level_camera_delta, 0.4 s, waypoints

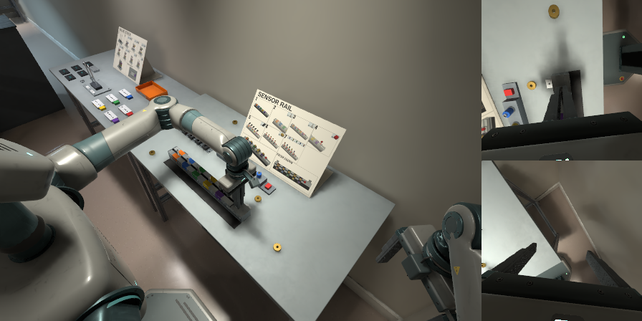R 328 570 166, 0 100 0, 7 0 -100, 128. L -17 746 518, 0 100 0, -71 0 -70, 6. Base. Camera 814, -1 71 70, 100 1 0

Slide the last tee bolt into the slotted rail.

R500500500500500500500 L476500525500500500494 B500500500
